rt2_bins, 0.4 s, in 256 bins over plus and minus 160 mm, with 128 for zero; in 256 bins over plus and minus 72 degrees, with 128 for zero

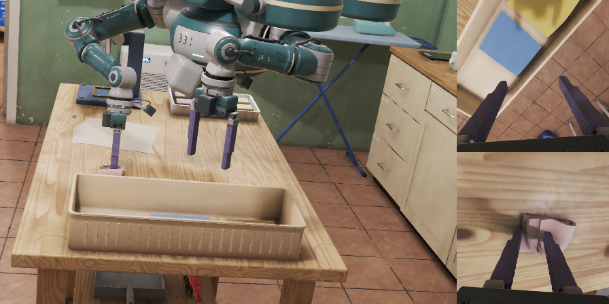R 240 -127 27, 18 16 -97, 71 67 24, 33. L 393 282 227, 0 0 -100, 0 100 0, 80. Camera 1497 1075 752, -78 -52 -35, -60 79 14

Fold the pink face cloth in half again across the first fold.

0 124 124 127 110 147 126 111 128 128 128 128 128 128 0
